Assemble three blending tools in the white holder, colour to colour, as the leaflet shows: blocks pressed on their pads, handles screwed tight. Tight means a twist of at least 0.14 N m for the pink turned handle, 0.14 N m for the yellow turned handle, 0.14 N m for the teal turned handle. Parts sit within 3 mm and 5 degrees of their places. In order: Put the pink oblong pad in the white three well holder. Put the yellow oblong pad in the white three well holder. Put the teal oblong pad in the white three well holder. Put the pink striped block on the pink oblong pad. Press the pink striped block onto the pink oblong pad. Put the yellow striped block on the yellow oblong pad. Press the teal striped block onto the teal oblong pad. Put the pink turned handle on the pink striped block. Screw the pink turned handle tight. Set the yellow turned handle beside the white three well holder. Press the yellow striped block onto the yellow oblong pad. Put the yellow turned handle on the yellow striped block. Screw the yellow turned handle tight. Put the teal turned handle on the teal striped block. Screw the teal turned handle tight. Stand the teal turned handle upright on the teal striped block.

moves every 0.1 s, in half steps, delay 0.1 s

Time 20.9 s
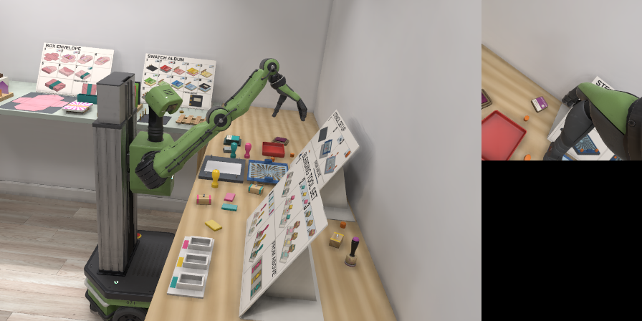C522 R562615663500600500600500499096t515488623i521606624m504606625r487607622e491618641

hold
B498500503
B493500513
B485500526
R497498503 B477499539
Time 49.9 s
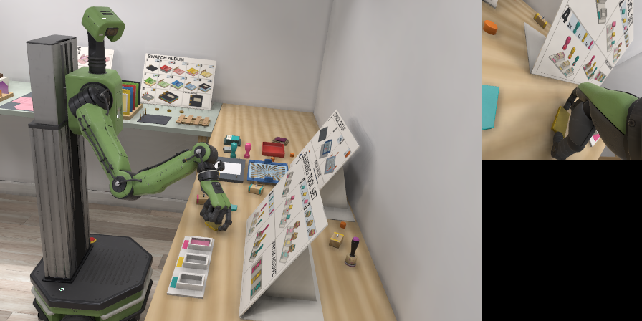C522 R497665519482597484567500426031t515515611i515577611m506544565r490542558e424653549

R500470500
R497446497499502499500t500502500
R490430490497504494500
R472422468489512488500
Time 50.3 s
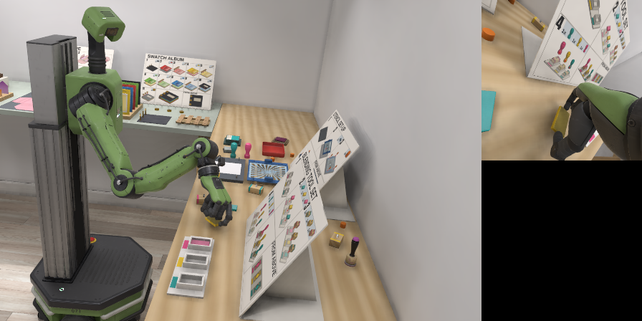C522 R497660518482597484567500426030t516515610i515577611m506544565r490542558e426651549

R454426447481518483500
R446434430473520481500
R451446423471518481500
R459464414469514482500
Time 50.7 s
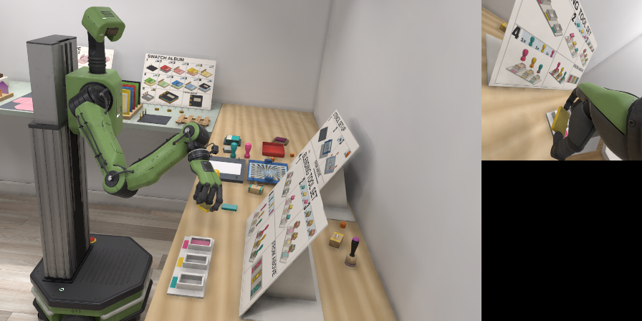C522 R488643506492595470556480420030t515515610i515577611m506544565r490542558e417644537

R467484405468512484500
R475502396468506487500
R481510391469500488500
R485516389471494490500t499502499
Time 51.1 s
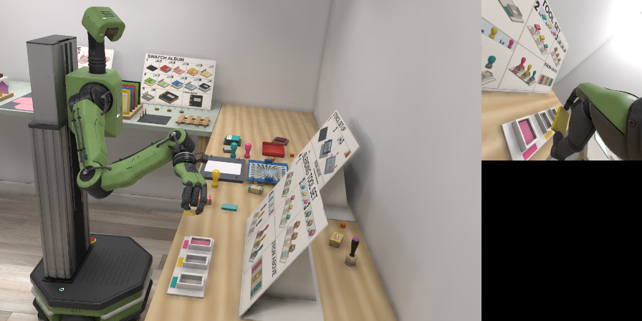C522 R482640485500587450547456424030t515515610i515577611m506544565r490542557e401638526

R487518391473490492500
R489516399476484495500
R492510408479480495500t500502500
R492506419482478498500
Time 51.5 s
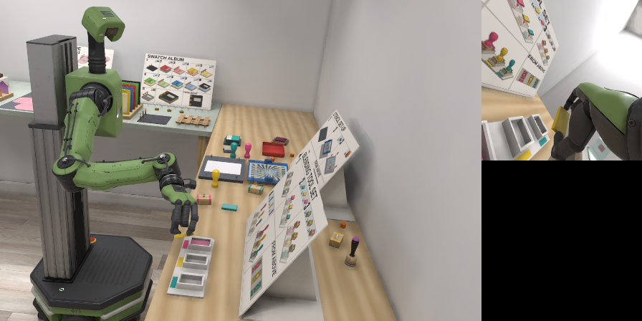C522 R480642464507577436549442435030t514515610i515577611m506544565r490542557e391630521

R490500426486474500500
R493498438487472501500
R494496448493468504500
R502494462498466507500
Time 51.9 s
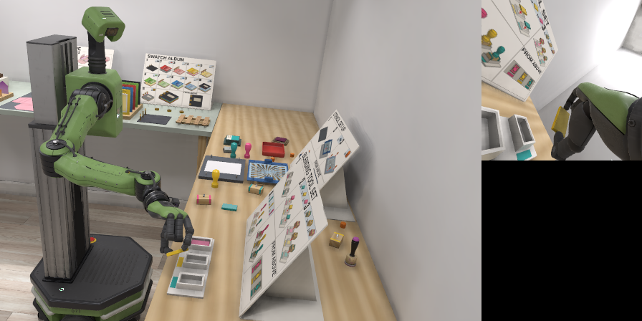C522 R479642448519569430559435452030t514515610i515577611m506544565r490542557e384617516

R510492476503466511500
R514496489505466514500
R516498499510466516500
R517500509514468517500
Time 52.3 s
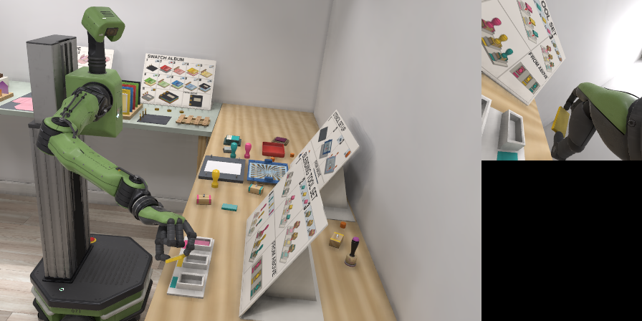C522 R481641443531572438576442470030t514515610i515577611m506544565r490542557e388599516

R519502520515468522500
R522504529518472524500
R522504534519474526500t501502500
R520508541521478527500
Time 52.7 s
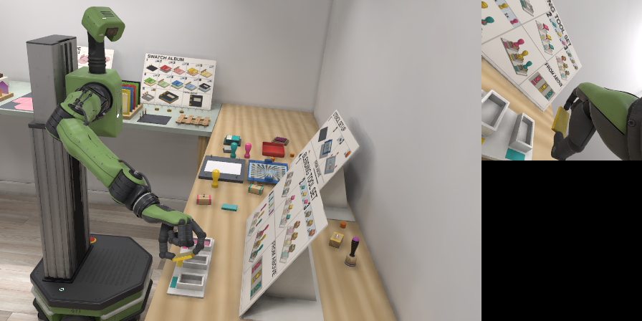C522 R484642447532582452587455481030t514515610i515577611m506544565r490542557e394591518

R516512546521480527500
R515518550522482529500
R513522554522484529500t500502500
R513522560521486530500
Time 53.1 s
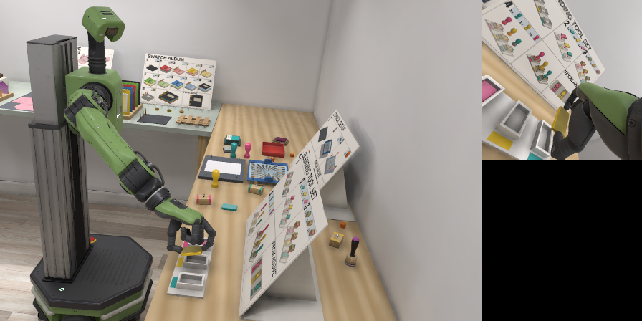C522 R488645457520593470596476490030t515515610i515577611m506544565r490542557e406587522

R512522558519488529500
R508532545512492524500
R502542528504496516500
R500542511497500508500
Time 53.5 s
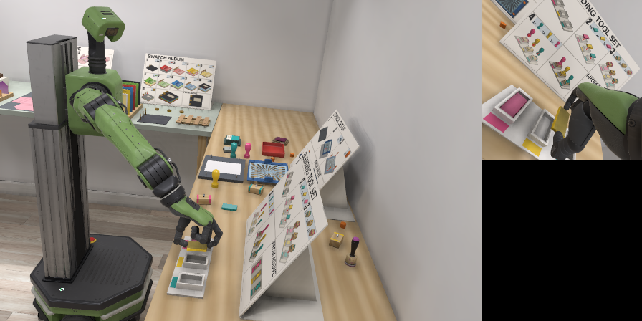C522 R489651468503598483600496496030t515515610i515577611m506544565r490542557e416586526

R500534503494500503500i501498499
R501518501
hold
hold
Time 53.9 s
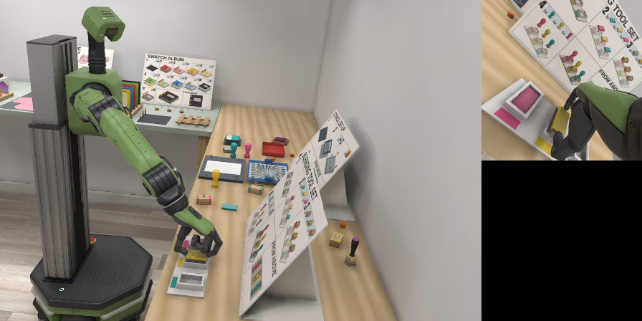C522 R489658470499598480600500497030t515515610i516577611m506544565r490542557e417588526

R499500499500502500500
R499502496
R497504497499502499500
R499506499499502499500
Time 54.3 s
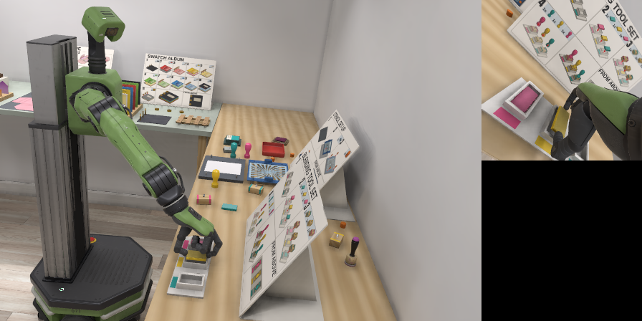C522 R489659469499598480600500496030t515515610i516577611m506544565r490542557e417588526

R499506499
R500506500
hold
R500502500499500499500
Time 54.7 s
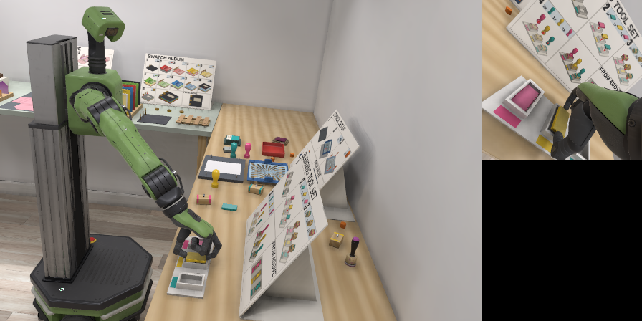C522 R489660469499598480600500495030t515515610i516577611m506544565r490542557e417588526

R500498500t500501500i500499500
R500496500500500500500t500499501i500501501
R500496500501500501500t500498504i500502504
R500496500t499498504i500503505
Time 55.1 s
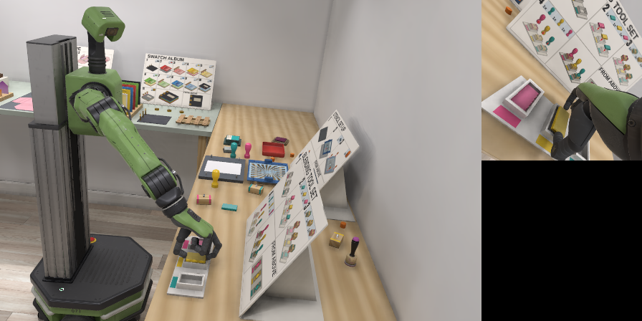C522 R489659469500598480600499495032t515514612i516579612m506544565r490542557e417588526

Rt500499503
hold
Rt500498501
hold
Rt499497501
Rt500497501
